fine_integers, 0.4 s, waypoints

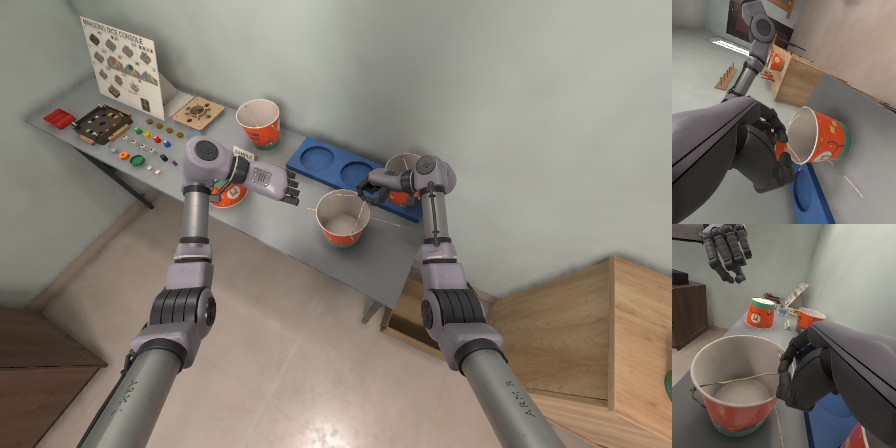R 647 -84 955, -13 44 -89, 64 72 26, 0, tips 15 41 109, 21 49 110, 5 44 65, -12 42 57, -28 40 52. L 612 123 1035, 41 -36 -84, 48 86 -14, 5, tips 16 -32 109, 22 -60 110, 5 -44 74, -11 -40 66, -27 -38 60. Base. Head 0 62. Camera 224 0 1596, 47 0 -88, 0 -100 0
64718,-8374,95491,-9273,-26498,-5529,0,1465,4114,10882,2099,4880,10968,500,4447,6464,-1168,4217,5728,-2761,3964,5210,61227,12302,103473,6095,25342,-3627,463,1567,-3233,10866,2208,-6037,10968,500,-4355,7436,-1131,-4006,6587,-2702,-3751,5954,0,0,0,15,10831

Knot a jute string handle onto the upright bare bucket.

64896,-8820,94842,-9649,-26430,-5529,0,1566,3404,10825,2199,5834,10912,500,4345,7179,-1167,4056,6343,-2759,3853,5675,61239,12314,103459,6094,25341,-3622,491,1540,-3163,10790,2232,-6061,11002,500,-4356,7446,-1132,-4006,6597,-2755,-3739,5964,1,0,0,18,10832
